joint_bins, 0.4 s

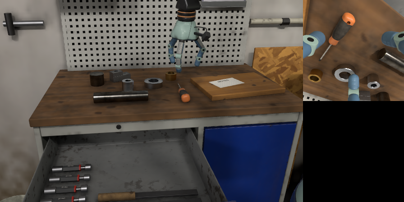R joints 19 23 88 1 57 -67, 508 -182 341, 6 -6 -100, 67 74 0, 84, tips 0 -50 146, 43 25 147, -43 25 147. Torso joints 268. Camera 10 625 607, 57 -72 -40, -78 -62 0

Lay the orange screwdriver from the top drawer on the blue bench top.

done
